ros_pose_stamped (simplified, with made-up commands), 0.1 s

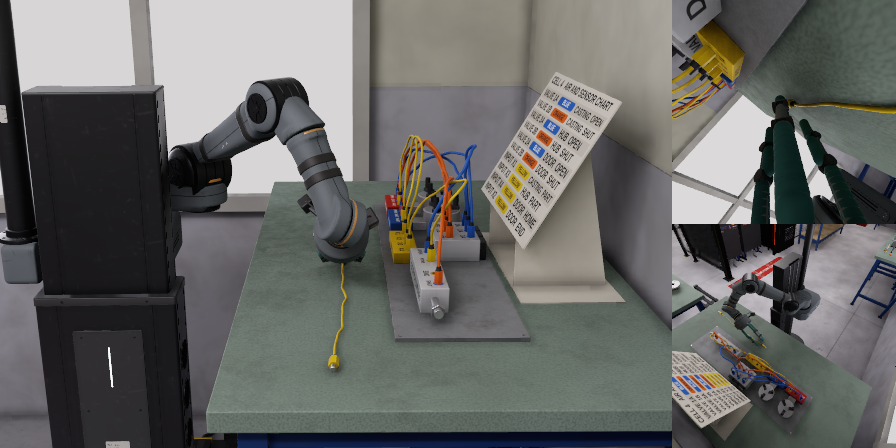R 11 -438 902, 88 -2 -47, -47 1 -88, 52. Base. Camera -1587 -400 1444, 96 -2 -29, -2 -100 -1
pose: {position: {x: 0.0111, y: -0.4378, z: 0.9021}, orientation: {x: -0.597, y: 0.614, z: -0.370, w: 0.361}}
gripper: {position: 0.0516}
base: {forward: 0.0000, left: 0.0000, turn_left: 0.000}

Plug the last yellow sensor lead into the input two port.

pose: {position: {x: 0.0116, y: -0.4370, z: 0.9011}, orientation: {x: -0.598, y: 0.614, z: -0.368, w: 0.359}}
